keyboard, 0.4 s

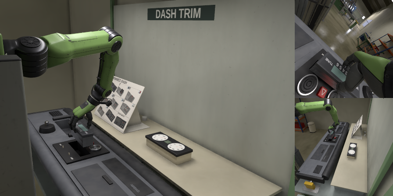R -315 505 1244, -14 97 20, -85 -1 -53, 48, tips 16 15 125, 24 78 125, 7 78 125, -10 43 56. Base. Camera 1505, 0 27 96, 100 -1 0

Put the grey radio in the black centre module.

> a16 f3 s10 i1 q1 l1 x15
